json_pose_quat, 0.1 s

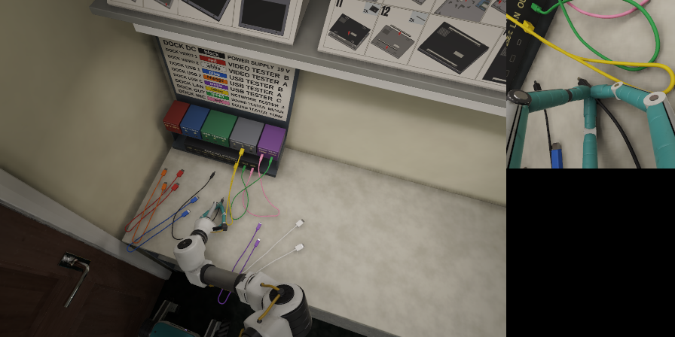R 634 -62 14, 79 4 -62, -62 -3 -79, 0, tips 0 -6 199, 5 3 200, -5 2 199. Base. Camera 300 -313 1097, 44 15 -88, 34 -94 1
{"arm": {"position": [0.634, -0.062, 0.014], "rotation": [0.317, -0.652, 0.620, -0.302], "gripper": 0.000, "thumb": [0.000, -0.006, 0.199], "index": [0.005, 0.003, 0.200], "middle": [-0.005, 0.002, 0.199]}, "base": [0.000, 0.000, 0.000]}

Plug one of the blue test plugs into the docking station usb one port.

{"arm": {"position": [0.634, -0.062, 0.012], "rotation": [0.317, -0.651, 0.620, -0.302], "thumb": [0.000, -0.003, 0.198], "index": [-0.002, -0.001, 0.197], "middle": [0.002, -0.002, 0.197]}}
